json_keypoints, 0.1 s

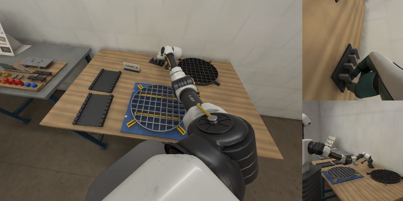R 633 -633 35, 32 -53 -79, 89 45 6, 0, tips 15 39 124, 16 55 125, 6 44 68, -10 40 60, -21 40 55. Base. Head -38 52. Camera 79 -52 555, 44 -38 -82, -62 -79 3
{"arm": {"points": [594.7, -568.9, 129.7, 623.9, -637.0, 34.8, 641.7, -628.0, 35.9], "thumb": [15.0, 38.8, 124.1], "index": [16.1, 55.3, 125.2], "middle": [6.3, 43.8, 68.2], "ring": [-9.9, 40.2, 60.1], "little": [-21.3, 40.0, 54.9]}, "base": [0.0, 0.0, 0.000], "head": [-0.664, 0.908]}

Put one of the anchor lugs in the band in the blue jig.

{"arm": {"points": [595.0, -569.4, 138.7, 623.9, -637.7, 43.8, 642.2, -628.4, 44.9], "thumb": [16.0, 47.1, 121.4], "index": [17.2, 47.3, 122.5], "middle": [6.3, 43.8, 65.7], "ring": [-9.9, 40.7, 58.4], "little": [-21.1, 40.4, 53.8]}, "base": [0.0, -0.3, 0.000]}
